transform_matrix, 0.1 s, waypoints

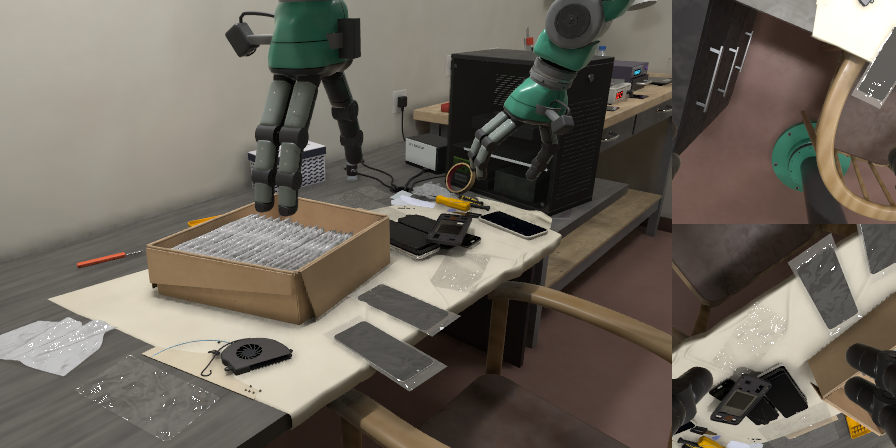R 592 -38 261, 35 2 -94, 47 86 20, 83, tips 0 -54 146, 12 46 147, -12 46 147. L 554 407 371, 0 -1 -100, 29 -96 1, 126, tips 0 75 145, 12 -74 147, -12 -74 147. Camera 201 745 520, 65 -66 -38, -72 -69 -3
right matrix: -0.809 0.474 0.349 0.592 0.512 0.858 0.022 -0.038 -0.289 0.196 -0.937 0.261; gripper: 0.083; thumb: 0.000 -0.054 0.146; index: 0.012 0.046 0.147; middle: -0.012 0.046 0.147
left matrix: 0.957 0.292 -0.003 0.554 0.292 -0.956 -0.008 0.407 -0.005 0.007 -1.000 0.371; gripper: 0.126; thumb: 0.000 0.075 0.145; index: 0.012 -0.074 0.147; middle: -0.012 -0.074 0.147

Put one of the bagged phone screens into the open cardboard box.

right matrix: -0.637 0.615 0.465 0.589 0.689 0.725 -0.016 0.009 -0.347 0.310 -0.885 0.237; gripper: 0.065; thumb: 0.000 -0.046 0.146; index: 0.012 0.034 0.147; middle: -0.012 0.034 0.147
left matrix: 0.953 0.301 -0.004 0.545 0.301 -0.954 -0.002 0.459 -0.004 0.001 -1.000 0.382
